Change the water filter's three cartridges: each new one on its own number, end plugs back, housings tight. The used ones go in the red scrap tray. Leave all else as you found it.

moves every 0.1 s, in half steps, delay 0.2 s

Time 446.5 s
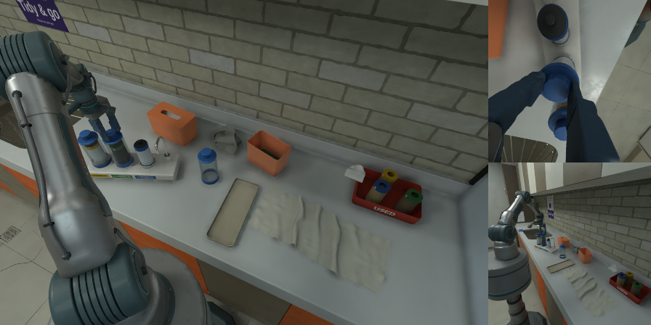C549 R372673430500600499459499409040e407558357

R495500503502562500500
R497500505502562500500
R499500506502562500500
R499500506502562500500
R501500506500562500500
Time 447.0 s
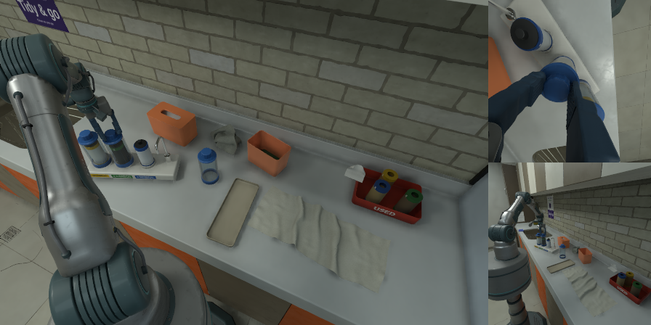C549 R370673432500600499415499447040e406560358

R500498508500562500500
R502498509500562500500
R502500509500560500500
R502500509500560498500
R504500509502562498500
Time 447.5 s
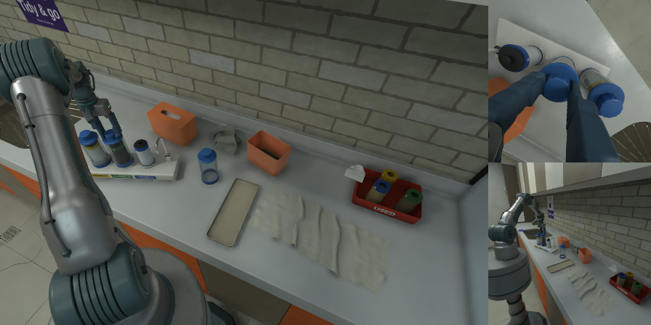C549 R369673435499600500400499498040e406562359

R505500507502562498500
R507500508500562498500
R507500508500560498500
R509500506500560498500
R509500506500560498500
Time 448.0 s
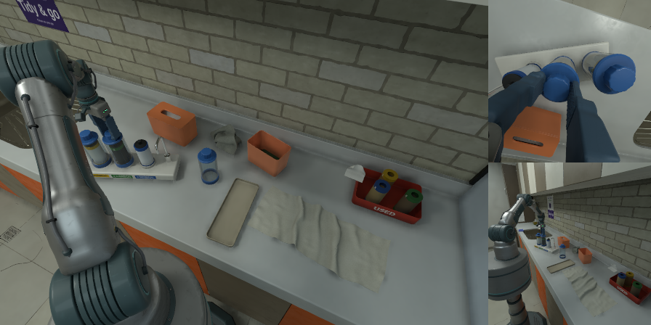C549 R370673437499600500413499549040e406564361

R511500504500562498500
R512500503500562498500
R512500503500560498500
R512500501500560498500
R512500501500562498500
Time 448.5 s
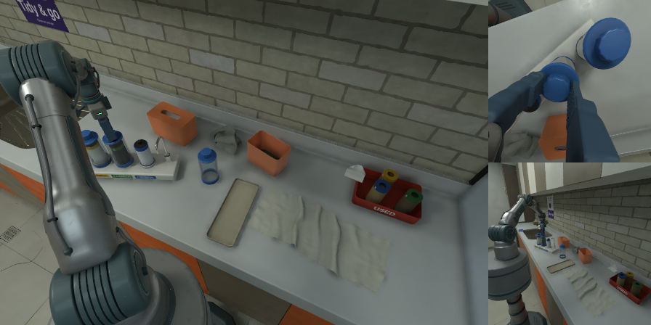C549 R372674439499600500451499587040e407565362

R513500499500562500500
R513500497498560500500
R513500497498560500500
R511500494498560498500
R511500494498562500500
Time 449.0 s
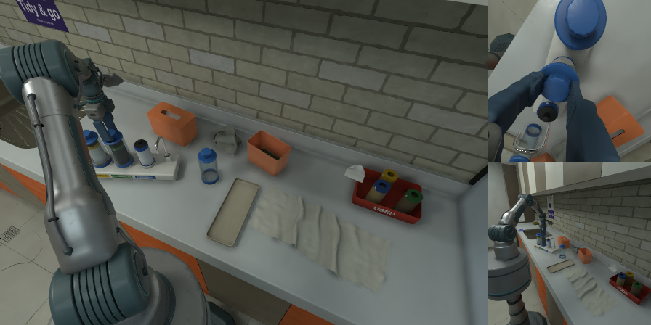C549 R374674440499600501502499600040e408564362

R511498494498562500500
R510498492498560500500
R508498491498554500500
R508498491498550500500
R506498493498542500500
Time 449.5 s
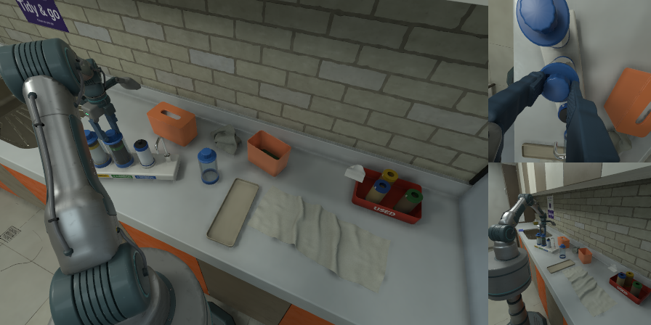C549 R377674439500600501552500585040e409563362

R504498493500534500500
R503498495500524500500
R501498494500518502500
R501498496
hold
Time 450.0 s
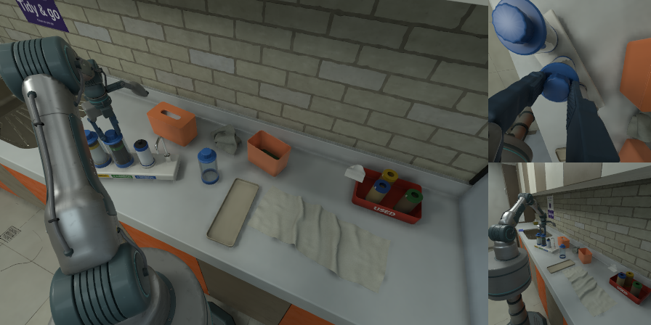C549 R378674438500600500578500563040e410562361

hold
R501500496500500500515
hold
R503500497
R505498497
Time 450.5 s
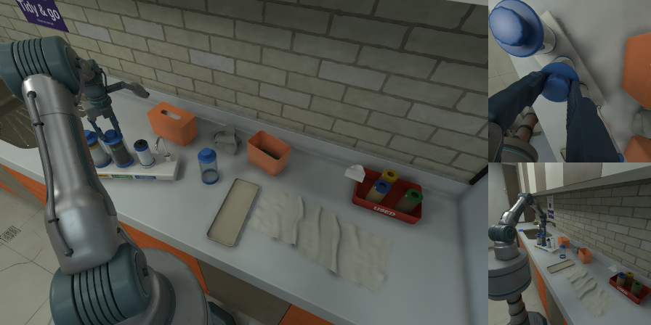C549 R378674438501600500580499559053e410562361

R507496497
R506496499
R506496501
R505498503
R503496503500492500500
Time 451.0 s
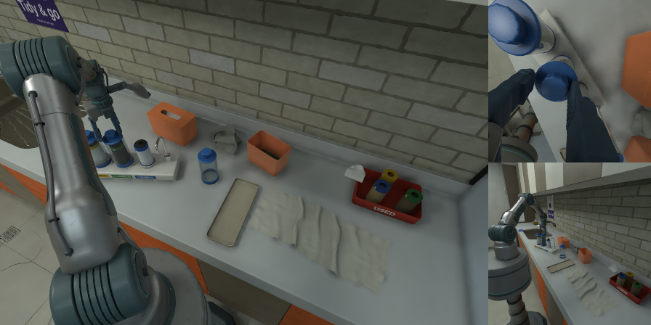C549 R379674439500600500580500559055e410562361

R500496500500482500500
R496496501500470500500
R491498502500460500500
R491498506500448500500
R489498506500438500500
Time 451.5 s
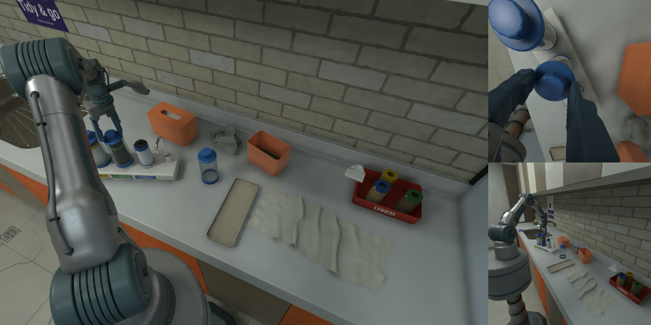C549 R379674440500600500571500571055e410563362

R487498503500428500500
R483496503502420502500
R482496500502416502500
R482496498500416500500
R481496494500418500500
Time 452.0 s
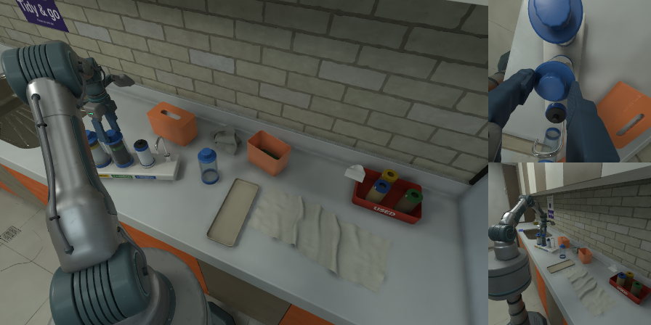C549 R375674442500600500518500598055e409566363

R481496492500418500500
R484498490500418502500
R484498488500416502500
R487498485500416502500
R487496483502418500500
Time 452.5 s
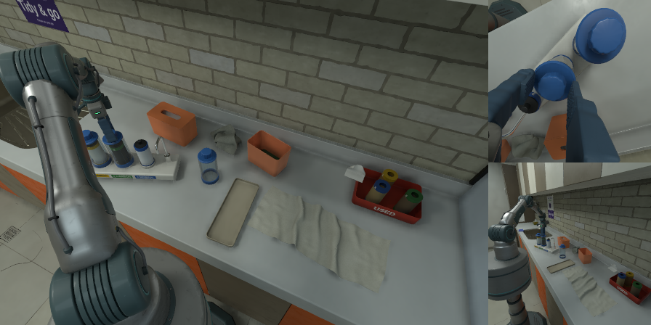C549 R371674441500600500447501585055e406567363

R490496479502418500500
R490496478500418500500
R494496478498416500500
R496494479500418500500
R501496478500418502500
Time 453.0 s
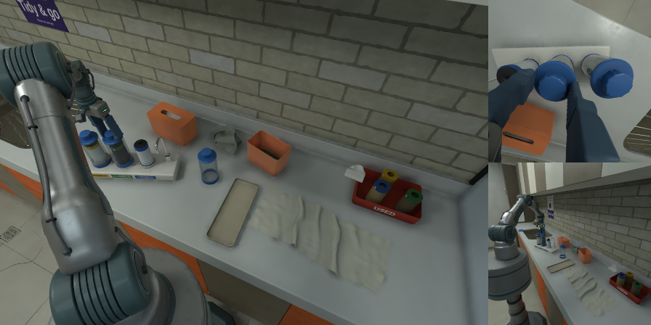C549 R368674437500600501406500535055e405565361

R505496477500418502500
R509498477498416500500
R509496479500416500500
R510498480500418500500
R514496483500418500500
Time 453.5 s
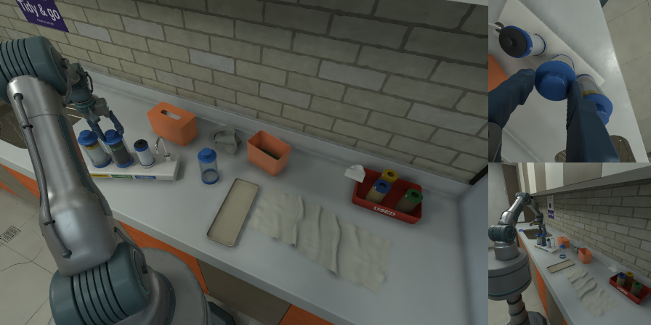C549 R368674432500600500410500456055e405561358

R517496485498418498500
R517496487498416498500
R517498489500416500500
R519498490500418500500
R520496492500418500500
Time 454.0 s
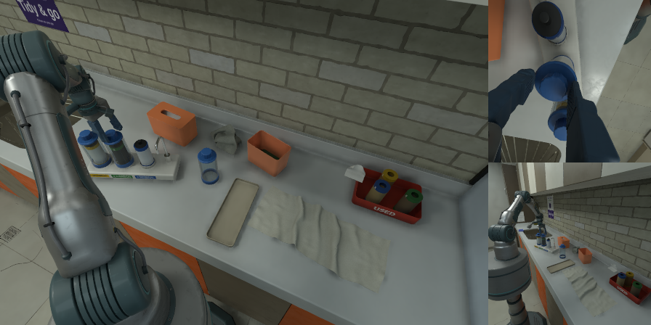C549 R372674429500600500462500407055e407558357

R519494496500418500500
R519496498500424500500
R518498500500432498500
R514498501500442498500
R510498502500452498500
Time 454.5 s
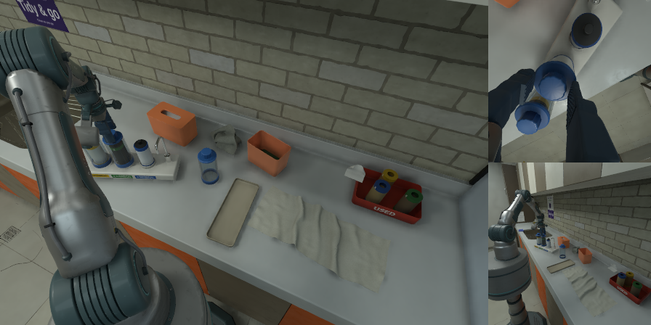C549 R376674429499600500531500405055e409556356

R508498502500464500500
R506498501500474500503
R502498500500486500500
R498498502500496500495
R496496501
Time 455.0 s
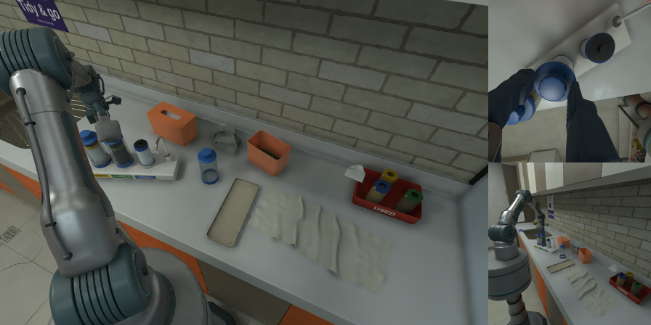C549 R378674430500600500562500421058e410556357

R496496501500500500487
R498496502
R500498500502500500492
hold
R500498498500500500490
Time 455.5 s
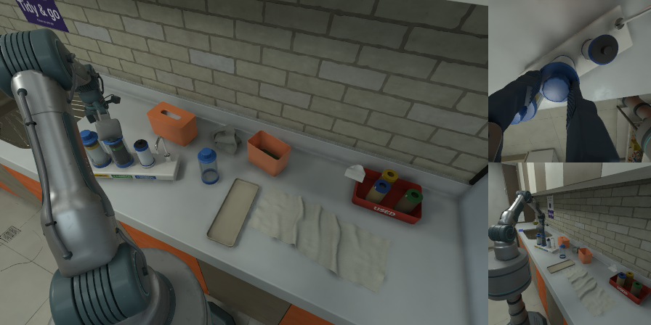C549 R377674431500600499563499422041e410557358

R500496498500500500490
R500496498500500500490
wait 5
R500496498500506500500
R498496498500514500500
R499496496500522500500
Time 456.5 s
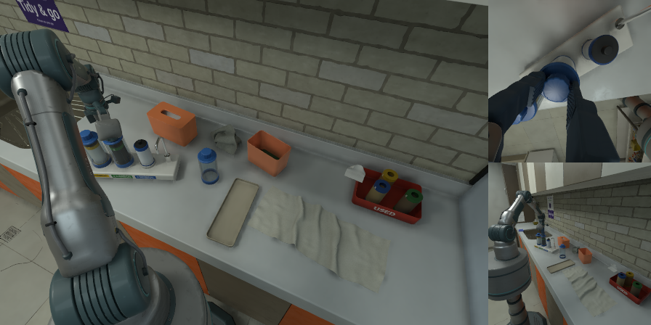C549 R377674431500600499562500422040e410558358

R497496495500528500500
R495496495500536500500
R495496495500544500500
R493496494500554500500
R493496496500560500500
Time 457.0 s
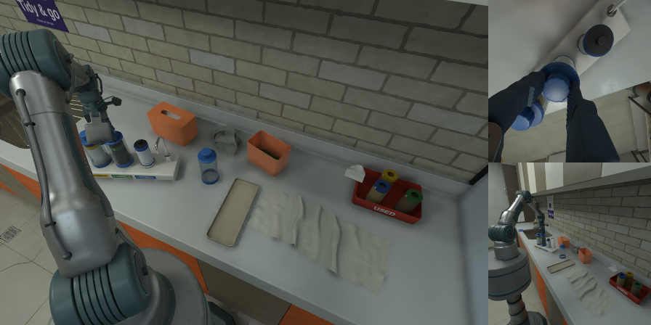C549 R376674430500600499543500410040e409557357

R493496496500562500500
R492496498500562500500
R492496498500562500500
R492496500500562500500
R492496500500562500500
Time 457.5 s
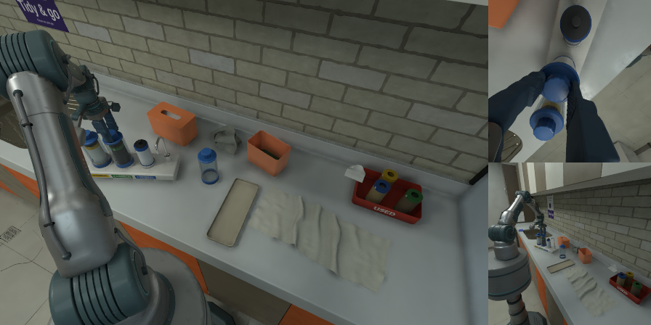C549 R374674430500600500492500400040e408558357

R492496500502562500500
R493496503502562500500
R493496503502562500500
R495496505502562500500
R495496505502562500500
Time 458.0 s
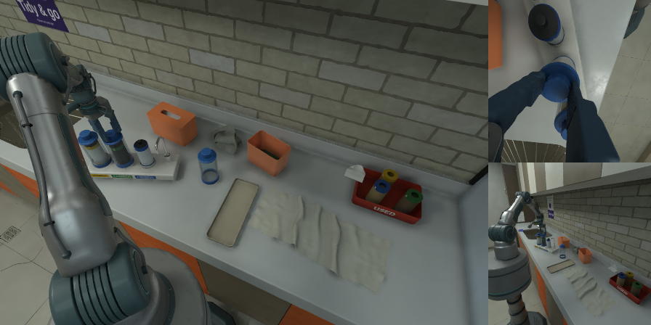C549 R371674431500600499442500418040e407559358

R497496505502562500500
R496498507502562500500
R498498508502562500500
R498498508502562500500
R500498508500562500500
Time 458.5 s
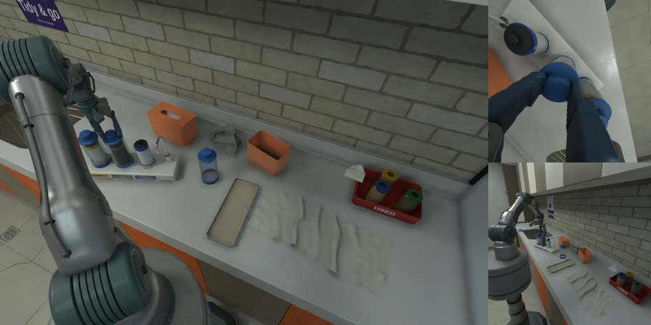C549 R370674433500600500408499460040e406561359

R500498508500562500500
R502498509502562498500
R504496509502560498500
R505496507502560498500
R507498508500560498500
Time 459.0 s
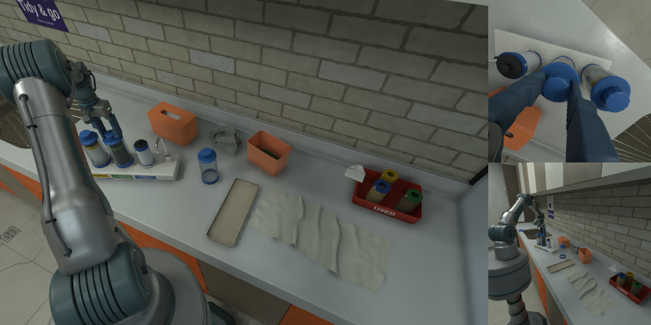C549 R369674436499600500401500513040e405563360

R507496508500562498500
R509496506500560498500
R509496506500560498500
R509496504500560498500
R511496504500562498500
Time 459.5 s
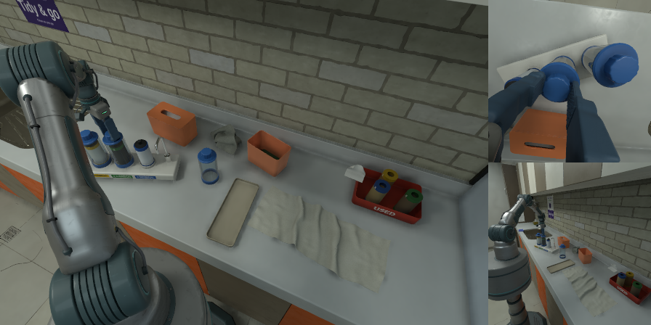C549 R370674438499600500422500562040e406565361

R512496503500560498500
R512496501500560498500
R514496501500560498500
R513496499500560498500
R513496499500560498500
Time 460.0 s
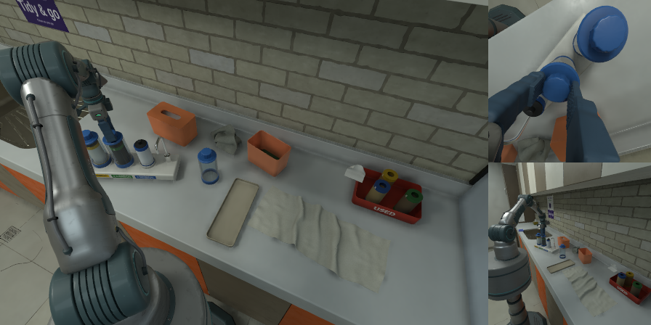C549 R373674440499600500465500594040e407565362

R513496497500560500500
R513496495500562500500
R511496494498560500500
R512496492498560498500
R512496492498560498500
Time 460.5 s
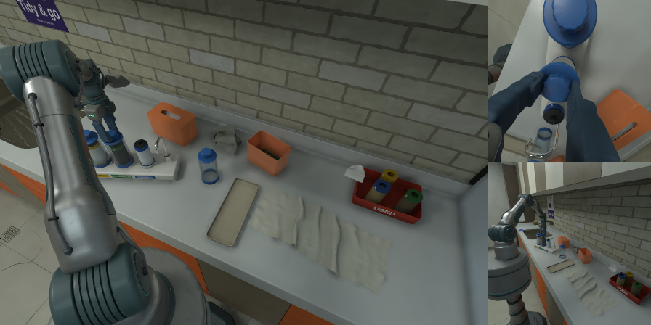C549 R375675440499600501513499599040e408564362

R512496490498560500500
R510496490498554500500
R508498491498548500500
R506498491498540500500
R506498493500534500500
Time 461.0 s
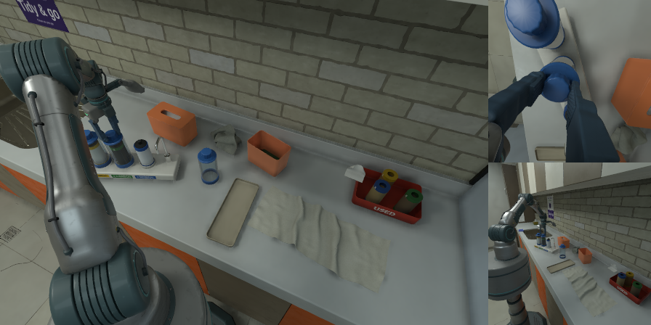C549 R378675439500600500564500577040e409563362

R503498495500524500500
R503498495500518500500
hold
hold
hold
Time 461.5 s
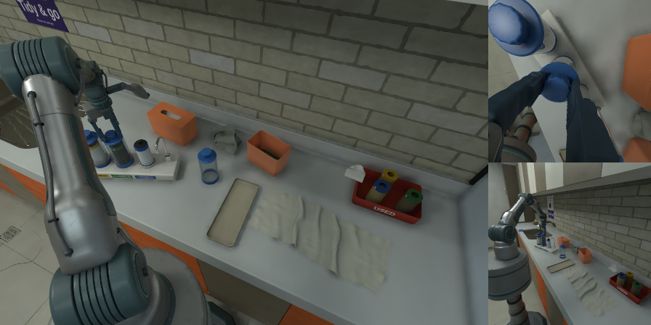C549 R378675438500600500580500560040e410562361

R500498498500500500515
R500498498500500500505
hold
hold
R501496496500500500508
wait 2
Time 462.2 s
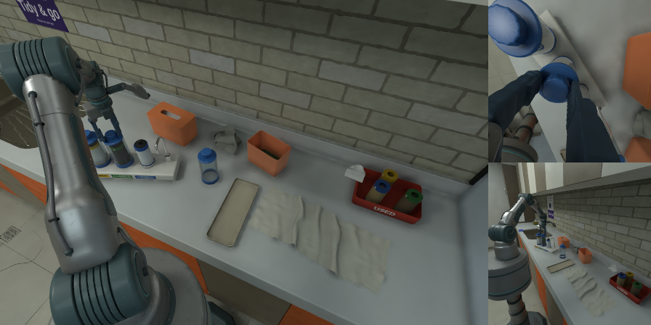C549 R378675438500600500581500559045e410562361

hold
R502496498
R506496499
R508496500
R508496502
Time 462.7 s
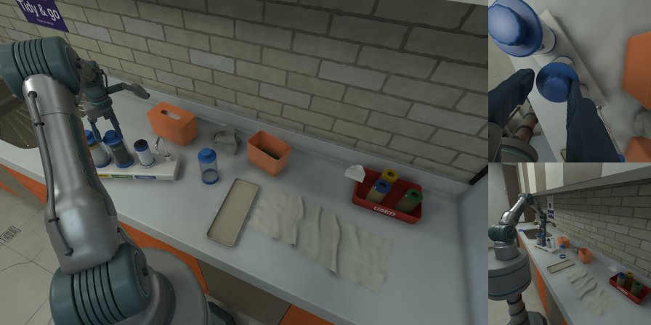C549 R378675438500600500581500559056e410562361

R506496501500496500500
R502496502500488500500
R498496502500476500500
R493496503500464500500
R493498503500452500500
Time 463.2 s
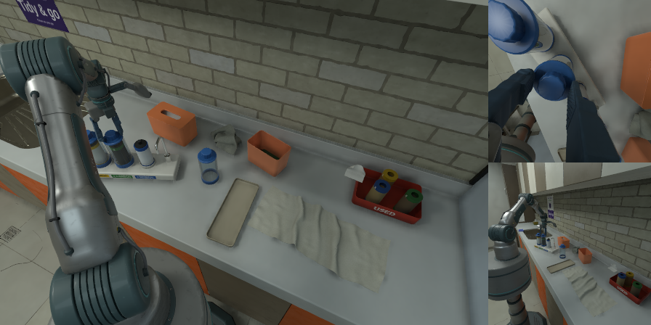C549 R380675439500600500578500562056e411563362

R491498504500442500500
R489498504500432500500
R485496503500424500500
R481496502502420502500
R482496500502418502500
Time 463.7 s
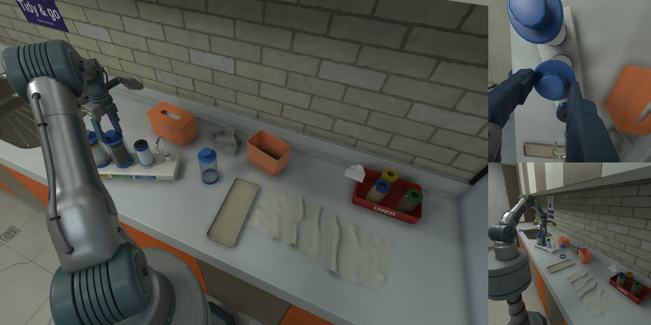C549 R378675441501600499544500590056e409565363

R482498496500418500500
R483498494500418500500
R482498490500416502500
R483496486500416502500
R483496484500418500500
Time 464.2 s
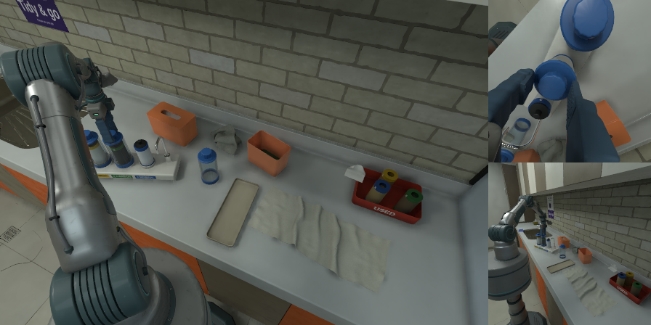C549 R373675442501600500474500597056e407567363

R485496485502418500500
R489498483500418502500
R492498482500416502500
R492498480500416500500
R494496478500416500500
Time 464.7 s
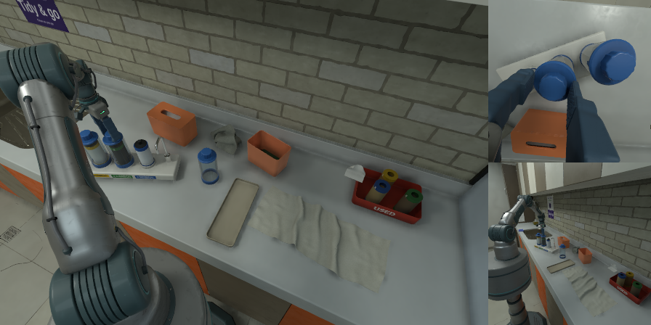C549 R369675439500600500416500555056e405566362

R497496477500418500500
R503496476500418500500
R507498479500418500500
R509496479498418500500
R510498480498418500500
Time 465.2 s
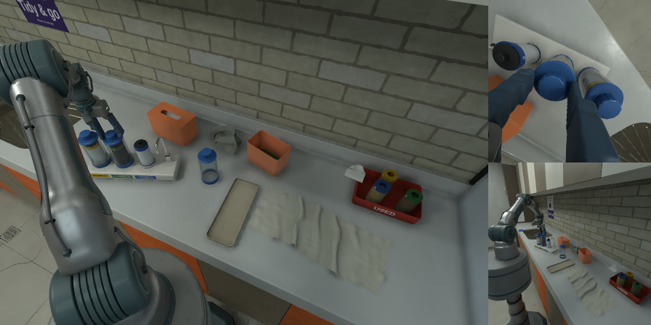C549 R368675434500600501401500484056e404562359

R512496480500416500500
R514498481500416500500
R516496483500418500500
R517496487498418500500
R519496490498418500500
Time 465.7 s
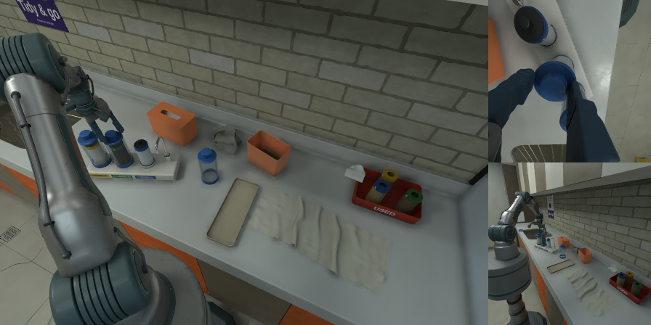C549 R370675430500600501437500422056e406559357

R518496494500416500500
R519498496500416500500
R521496498500420498500
R518498500500428498500
R516496501500438500500
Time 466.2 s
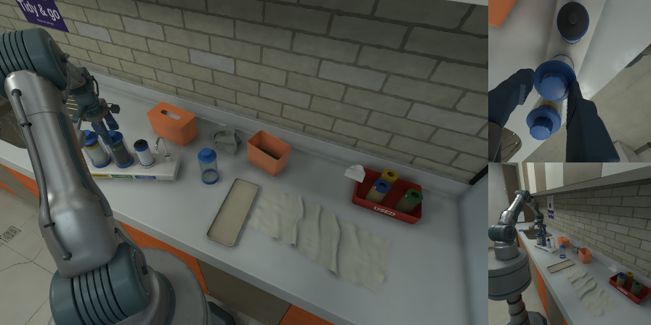C549 R374675428499600500505500400056e408557356

R512498501500446500500
R510496502500458500500
R506496501500470498500
R502496502500482498503
R500498502500490500503
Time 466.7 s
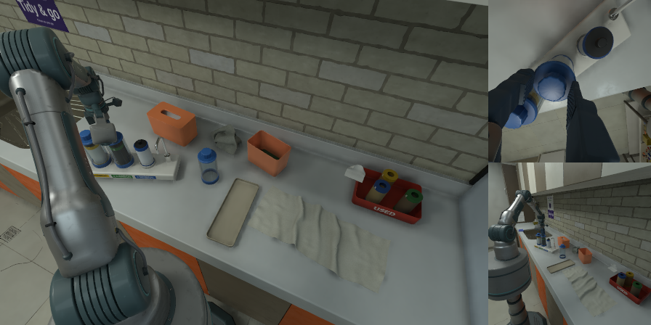C549 R378675429500600499555500417056e410556357

R498498502502498500494
R497496503
R498496502500500500487
R498496500500500500500
R500496498500500500491
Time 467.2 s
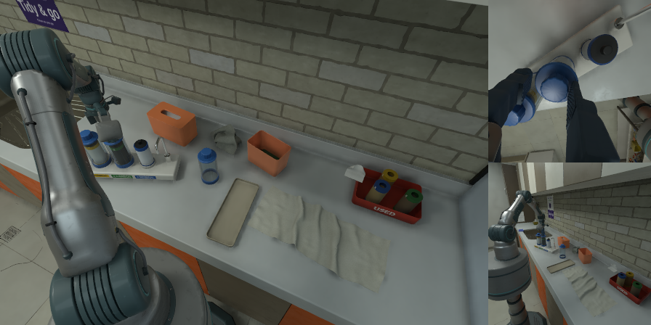C549 R378675431500600500562500422056e410557357

hold
hold
hold
R500496498500500500490
R500496498500500500490
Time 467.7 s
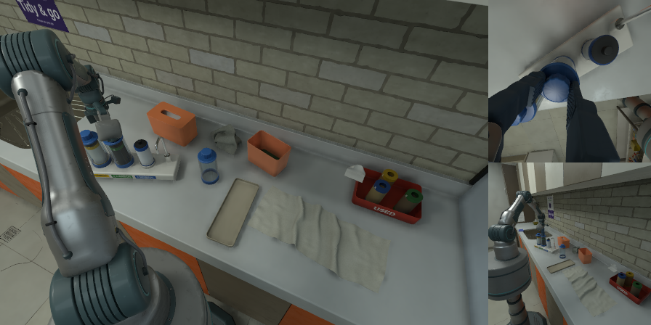C549 R377675431500600499562499422041e410558358

R500496498502500500490
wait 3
R499496496502506500500
R499496496502514500500
R497496495502522500500
R497496495502528500500
R495496495502536500500
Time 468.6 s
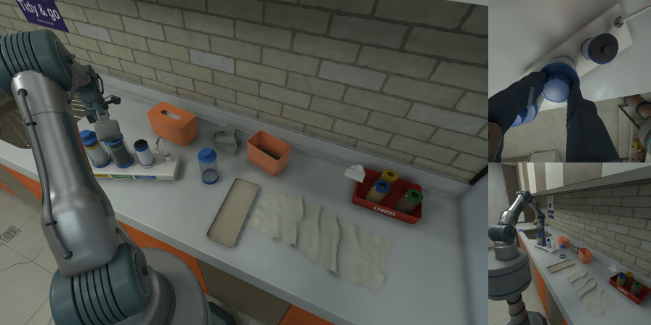C549 R377675431500600499559499419040e409558358

R493496494502542500500
R493498494502552500500
R491498496502558500500
R491498496502560502500
R490498498502560502500
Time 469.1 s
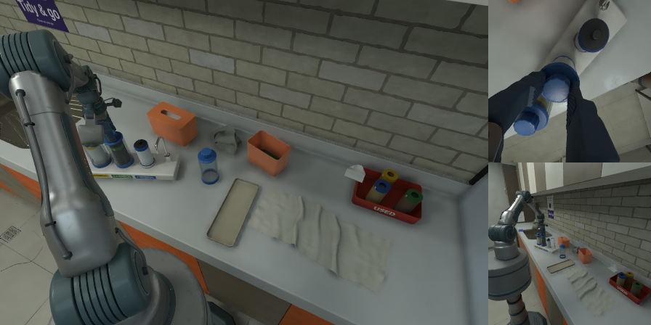C549 R376675430501600499529499404040e408558357

R490498500502560500500
R492498500502562500500
R491498502502562500500
R491498502502560500500
R491498504502560500500
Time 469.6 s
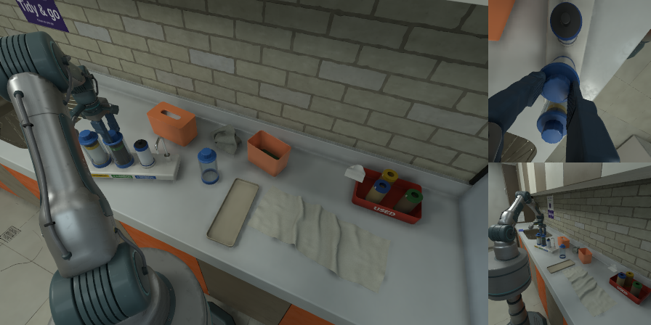C549 R373675430500600499476499403040e407559358

R493498505502560500500
R493498505502562500500
R494498507502560500500
R494498507502560500500
R496498507502560500500
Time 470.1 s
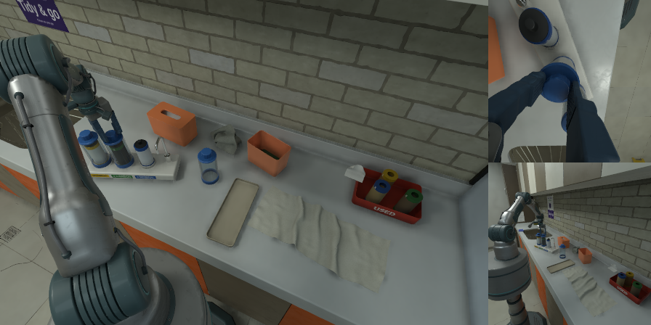C549 R371675431500600499429499429040e406560358

R496500507502562500500
R498500508502560498500
R500498508502560498500
R502498509502560498500
R502498509502562498500
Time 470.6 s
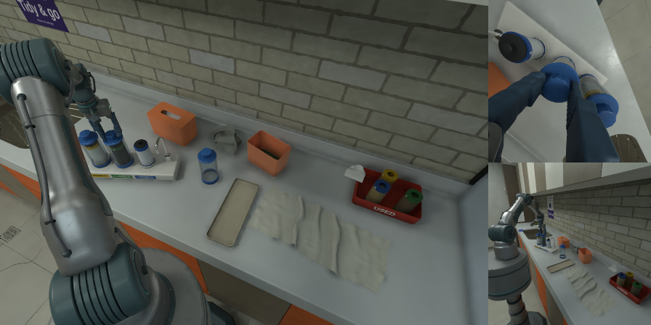C549 R369675434500600499403499476040e405562360

R504498509502560498500
R506498509502560498500
R506498509502560498500
R507498508500562498500
R509498508500560498500
